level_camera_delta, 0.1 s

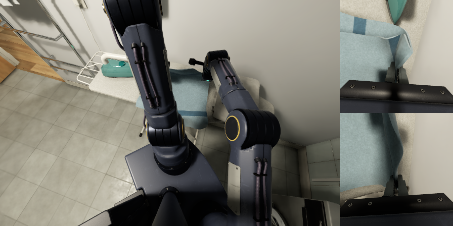R 189 577 524, 5 87 49, 14 -49 86, 7. L -42 592 568, 4 87 50, 15 -50 85, 6. Camera 1584, 0 90 44, 100 0 0

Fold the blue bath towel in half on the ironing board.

R503526507505499501499 L503521506505499501497
